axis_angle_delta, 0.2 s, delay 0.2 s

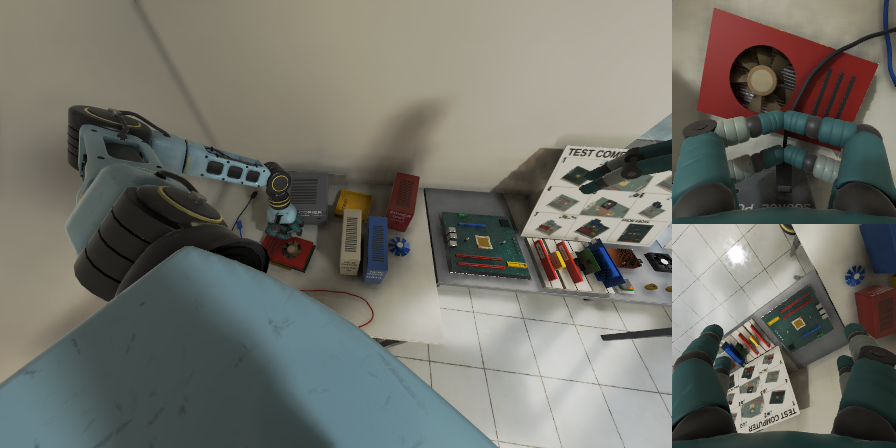R 553 -174 426, 0 0 -100, 0 100 0, 112, tips 19 -66 131, 19 66 131, -19 66 131, -19 -66 131. L 273 399 39, -21 -16 -96, -62 78 0, 0, tips 19 5 108, 19 -5 108, -19 -6 108, -19 6 109. Base. Head 40 58. Camera 105 45 689, 40 34 -85, 64 -77 0

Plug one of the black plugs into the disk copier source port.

right position: 0.1 0.0 -0.1; rotation: 0.26 0.94 -0.21 0.1
left position: 0.8 0.6 0.1; rotation: 0.47 -0.81 0.35 0.2; gripper: 0.0; thumb: 0.0 -1.1 -0.9; index: 0.0 1.6 -1.6; middle: 0.0 1.6 -1.6; ring: 0.0 -1.7 -1.6
base: 0.0 0.0 0.0
